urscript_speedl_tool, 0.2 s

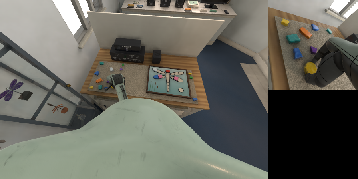R -195 717 422, 0 100 0, -58 0 82, 20, tips 19 28 149, 20 82 150, 8 52 87, -13 49 77. Camera 746, 0 88 47, 100 0 0

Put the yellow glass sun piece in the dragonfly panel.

speedl(in_tool([0.000, 0.000, -0.078, 0.00, 0.00, 0.00]), a=5)
rq_move(243)
set_thumb([0.001, 0.007, 0.000])
set_index([0.002, -0.007, 0.001])
set_middle([0.000, 0.001, -0.010])
set_ring([0.000, 0.000, -0.008])
